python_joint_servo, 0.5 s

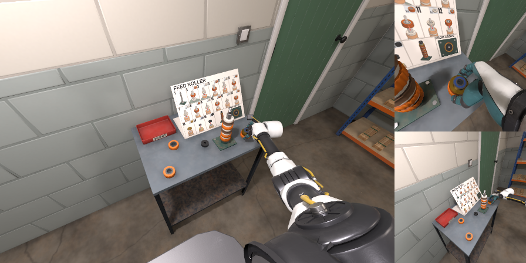R joints 21 36 52 34 -36 37, 522 -573 48, 32 28 -91, 65 -76 0, 50, tips 15 14 124, 24 79 125, 6 79 125, -10 43 56, -22 42 51. Torso joints 430. Base. Head -26 46. Camera 65 -42 753, 61 -30 -73, -45 -90 0
arm.servo_j([0.369, 0.620, 0.915, 0.600, -0.629, 0.637])
arm.gripper.move(0.050)
arm.move_thumb(0.015, 0.014, 0.124)
arm.move_index(0.024, 0.079, 0.125)
arm.move_middle(0.006, 0.079, 0.125)
arm.move_ring(-0.010, 0.043, 0.056)
arm.move_little(-0.022, 0.042, 0.051)
torso.move(0.430)
base.move(0.000, 0.000, 0.000)
head.move(-0.462, 0.811)

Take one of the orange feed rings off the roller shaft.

arm.servo_j([0.456, 0.579, 0.719, 0.651, -0.530, 0.499])
arm.gripper.move(0.036)
arm.move_thumb(0.016, 0.020, 0.124)
arm.move_index(0.024, 0.076, 0.125)
arm.move_middle(0.006, 0.076, 0.125)
arm.move_ring(-0.010, 0.044, 0.056)
arm.move_little(-0.021, 0.042, 0.051)
